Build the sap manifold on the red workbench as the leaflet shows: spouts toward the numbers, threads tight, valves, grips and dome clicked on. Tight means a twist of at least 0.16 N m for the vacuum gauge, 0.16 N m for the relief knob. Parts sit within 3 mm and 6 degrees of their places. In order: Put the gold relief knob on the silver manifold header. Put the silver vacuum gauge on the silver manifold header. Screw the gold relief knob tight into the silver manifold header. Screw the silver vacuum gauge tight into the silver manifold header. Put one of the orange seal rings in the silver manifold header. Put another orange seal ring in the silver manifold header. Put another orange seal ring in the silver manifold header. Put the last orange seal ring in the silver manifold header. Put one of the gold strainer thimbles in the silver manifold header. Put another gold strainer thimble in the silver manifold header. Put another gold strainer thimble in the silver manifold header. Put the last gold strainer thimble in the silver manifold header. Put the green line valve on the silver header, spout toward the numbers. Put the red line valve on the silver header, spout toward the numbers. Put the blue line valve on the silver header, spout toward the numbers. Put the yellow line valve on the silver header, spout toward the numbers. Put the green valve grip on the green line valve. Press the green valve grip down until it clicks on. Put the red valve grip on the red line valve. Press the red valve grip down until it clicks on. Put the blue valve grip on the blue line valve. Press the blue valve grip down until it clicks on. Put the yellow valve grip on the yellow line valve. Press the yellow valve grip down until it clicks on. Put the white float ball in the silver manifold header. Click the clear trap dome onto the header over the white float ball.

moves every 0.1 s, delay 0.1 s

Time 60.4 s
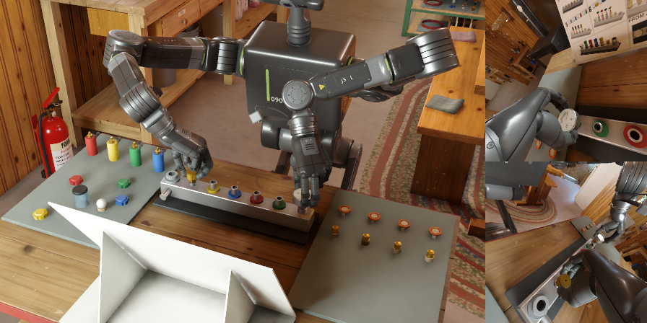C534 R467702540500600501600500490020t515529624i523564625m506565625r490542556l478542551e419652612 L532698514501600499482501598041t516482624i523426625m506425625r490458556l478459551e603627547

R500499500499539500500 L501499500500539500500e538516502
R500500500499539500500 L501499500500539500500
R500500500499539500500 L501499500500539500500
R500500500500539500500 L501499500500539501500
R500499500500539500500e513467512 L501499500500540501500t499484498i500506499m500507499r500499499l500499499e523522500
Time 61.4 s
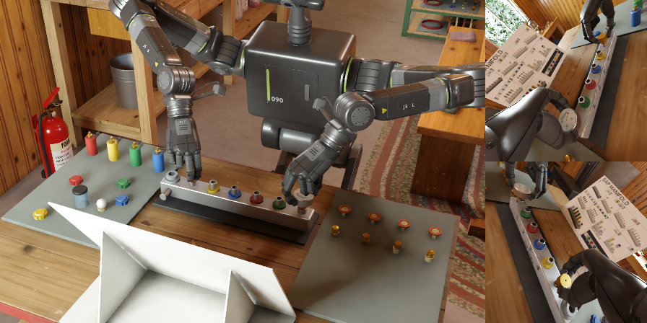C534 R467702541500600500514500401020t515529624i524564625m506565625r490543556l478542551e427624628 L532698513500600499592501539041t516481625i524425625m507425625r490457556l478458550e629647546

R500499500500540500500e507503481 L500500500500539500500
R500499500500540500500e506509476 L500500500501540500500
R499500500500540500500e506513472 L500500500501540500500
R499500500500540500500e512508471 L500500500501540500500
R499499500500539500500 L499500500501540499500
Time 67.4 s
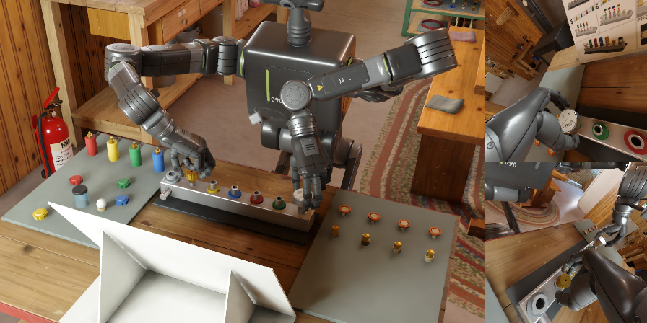C534 R467703540501600501599499517038t515520624i524573625m506573625r490541566l478539560e422661605 L532698514500600499456501590058t515490624i524417626m507417625r490460566l479460559e596626546

R501499500500459501500 L500499501500459500500e462498500
R501499501500459501500 L500499501500458500500
R501499501500459501500e530498473 L500499501500459500500
R501499501500459501500e531488477 L500500501500459500500
R501499501500460501500e534468482 L501499501500460500500
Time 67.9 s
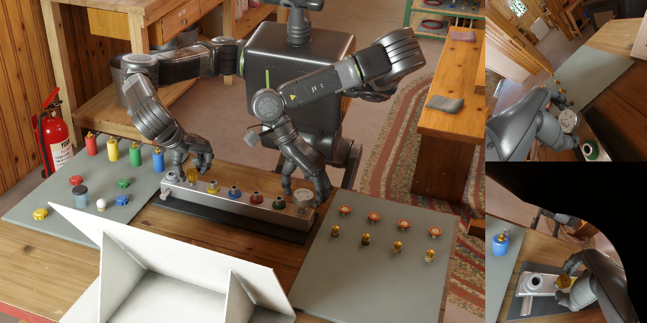C534 R468703540500600501563499577038t515520624i524573625m506573625r490541566l478539560e435660592 L531698514501600500408501539058t515490624i524417626m507417625r490460566l479460559e580627546

R501499501500466501500e532463489 L501499501500466500500
R500498501500481501500 L501499501500480500500
R500498501500493500500
hold
hold
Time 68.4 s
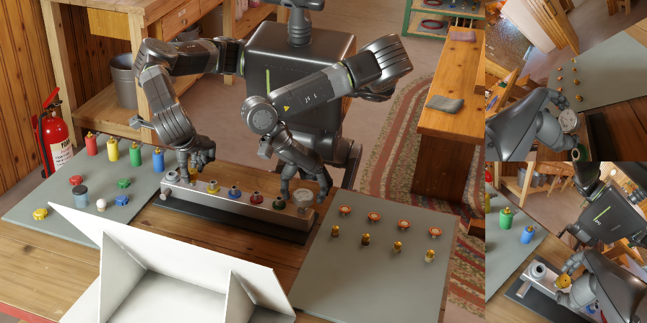C534 R468702540500600501537499593038t515520624i524573625m506573625r490541566l478539560e443650589 L531698514501600500400501508058t515490624i524417626m507417625r490460566l479460559e575630545

hold
L501499501
Rt500504500i500496500m500496500 Lt500495500i500504500m500505500
Rt500510500i500490500m500491500 Lt500490500i500510500m500510500
Rt500511500i500488500m500489500 Lt500488500i500512500m500512500
Rt500503500i499498500m500499500r500500499 Lt500496500i500502500m500502500
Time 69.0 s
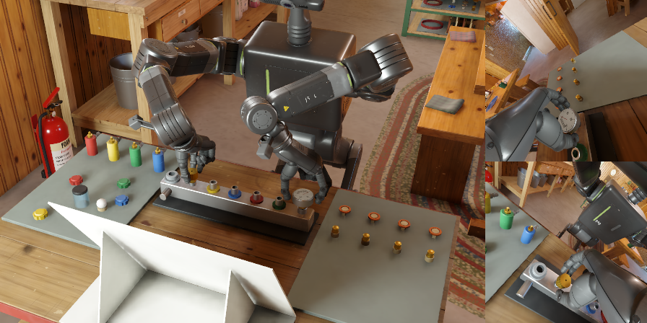C534 R468702540500600501537499593030t515524624i524569625m506569625r490541566l478539560e443650589 L531698514501600500400501509049t515485624i524421626m507422625r490460566l479460559e575630545

Rt501510497i499496498m500496498r500500497l501501498 Lt501490498i499503499m499505498r500499498l500500498
Rt502519494i498493497m500492496 Lt501480495i499507498m499509496r500500497
Rt502522493i499490497m500490496r500500497l501500497 Lt502477495i499510498m499511497r500500497l501500497
Rt502521493i499489497m499489496r500500497l501500497 Lt502476494i499512497m500514496r500500497
R501498501500505500500t502521493r500500497 L501498501500505500500i499512498r500500497l501500498
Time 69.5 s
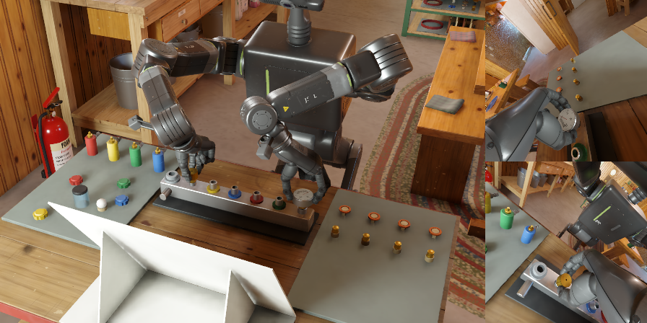C534 R468703540500600501537499593019t515530624i524564625m507565625r490541563l479539557e443650589 L531698514501600500400501509041t515480624i524425625m506424625r490460563l479460557e575630545

R501499501500516500500r500500497l500500498e494499505 L501498501500517500500r500500497l500500498
R501499501499527500500m500489496r500500497l500500498 L501498501500527500500r500500497l500500498
R501498501499533500500 L501498501500533500500
R501498501500533500500r500501497l500501498e481497516 L501498501500533500500t501476494m500513497r500499497l500499498e518492503
R501499501500534500500 L501498501500534500500
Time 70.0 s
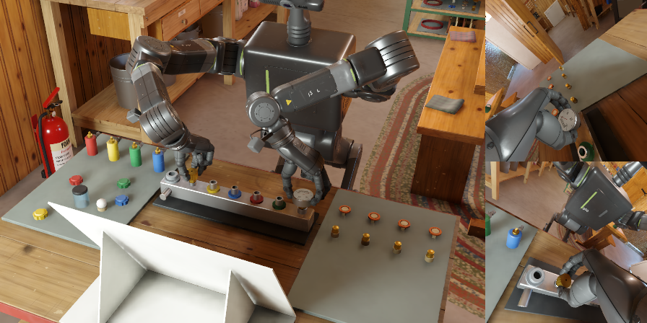C534 R467703540500600501568500573019t515530624i524563625m506565625r490540559l479540554e436649595 L531698514501600500411501545040t516481624i524426625m506425625r490460559l479460554e582627546

R501499501500533500500e476505520 L501498501500533500500
R501498501500533500500t502522492r499501499l500501499e472517520 L501499501500534500500r500499499l500499498
R500498501500533500500e472519522 L501499501500534500500
R501498500499534500500 L501498501500533501500
R501498500499534500500r500501499l500501499 L501498501500533501500r499499499
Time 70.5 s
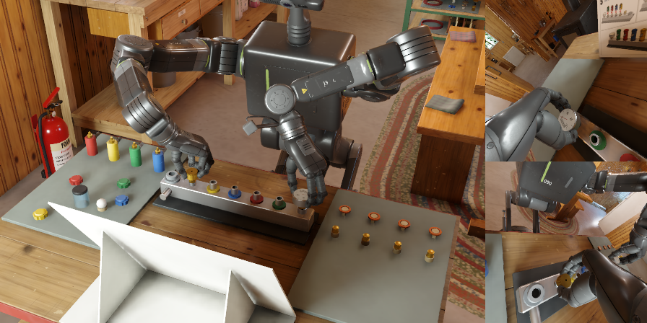C534 R467703540500600501595500530019t515530624i524563625m506564625r490542557l478541552e426653603 L532698514501600500445501584040t516481624i524426625m506425625r490459557l478459551e592626546

R501498500499533500500e483493526 L501499501500533501500e532505501
R501498501500533500500 L501499501500533500500
R501499501500534499500 L501499500500534500500
R501499500499534499500e491488524 L501499500500534500500
R501498500499533500500 L501499500500533501500e534515502
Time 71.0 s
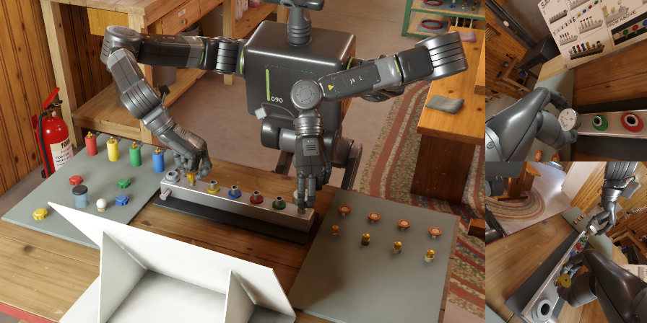C534 R467703540501600501594500467019t515530624i524563625m506564625r490543556l478542551e416650619 L532698514501600499506501600040t516481624i524426625m506425625r490458556l478458551e611631547

R501498500500533500500 L501499500500533501500
R500498500500534500500 L501498500500534501500
R500499500500534500500 L501499500500534500500
R500499500499533500500 L501499500500533500500t500475494r500499500
R500498500500533500500e508480508 L501499500500533500500e517517500
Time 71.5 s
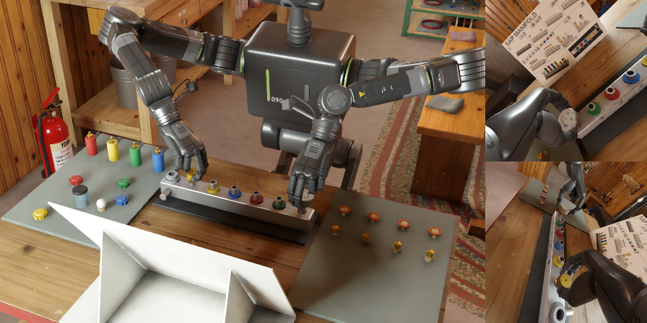C534 R467703540501600500561500421019t516530624i524563625m506564625r490543556l478542551e417638628 L532698514500600499560501580040t516481624i524426625m506426625r490458556l478458551e625640547

R500498500500533500500e505488504 L501499500500533500500
R500499500500534500500e504495498 L501499500500534500500
R500499500500534500500e507491495 L501499500500534500500
R500499500500534500500e508494490 L501499500501533500500
R500499500500534501500 L500499500501533500500
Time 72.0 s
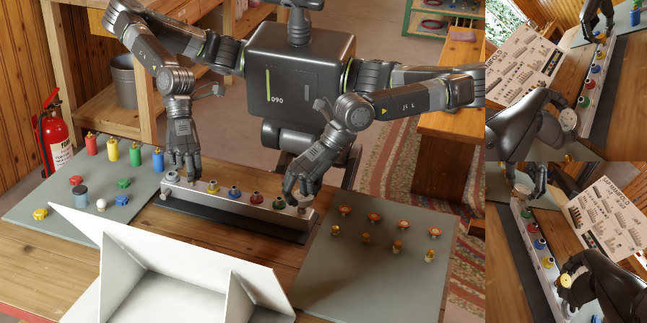C534 R467703541501600500509500400019t516530624i524563625m506564625r490543556l478542551e420634627 L532698513500600499594501534040t516481624i524426625m506426625r490457556l478458551e628648545

R500499500500534501500t500522492i498491497 L500499500501534500500
R500498500500534500500 L500499500500534500500
R499499500500534500500 L500499500500534500500t498476494
R499499500500534500500 L500499501501534500500e479510487
R499499500500534501500 L500499501501534500500
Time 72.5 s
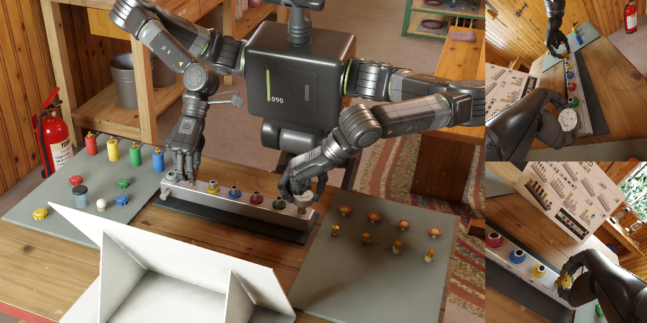C534 R467703541501600499458499409019t514530624i524563625m506564625r490543556l478542551e427629621 L532698513499600499599501483040t516481624i525426625m506425625r490457556l478458551e624655541

R499499500500534500500 L500499500501535499500
R498499501501534500500e528490478 L500499500500534499500e470504488
R498499501501534500500 L499499501500534499500
R499499501501534500500t503523492i499492498 L499499501500534499500
R499499501500534500500 L499499501501534499500e464501491
